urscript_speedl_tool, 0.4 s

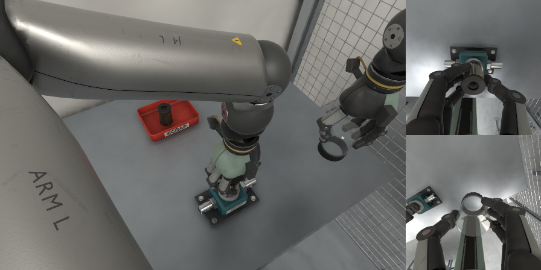R 296 432 325, 0 100 0, 99 0 11, 52, tips 0 -35 144, 23 23 146, 0 35 146, -23 26 146. L 70 519 262, 0 100 0, 89 0 45, 35, tips 0 27 145, 23 -12 146, 0 -26 146, -23 -6 146. Base. Camera 625, 1 80 60, 100 -1 0

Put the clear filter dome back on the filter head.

speedl(in_tool([0.000, 0.000, 0.000, 0.00, 0.00, 0.00]), a=5) # right
rq_move(180) # right
set_thumb([0.000, 0.000, 0.000]) # right
set_index([0.000, 0.000, 0.000]) # right
set_middle([0.000, 0.000, 0.000]) # right
set_ring([0.000, 0.000, 0.000]) # right
speedl(in_tool([0.000, 0.000, 0.000, 0.00, 0.00, 0.00]), a=5) # left
rq_move(158) # left
set_thumb([0.000, 0.022, 0.001]) # left
set_index([0.000, -0.028, 0.001]) # left
set_middle([0.000, -0.020, 0.001]) # left
set_ring([0.000, -0.030, -0.001]) # left
set_base([0.000, 0.000, 0.000])
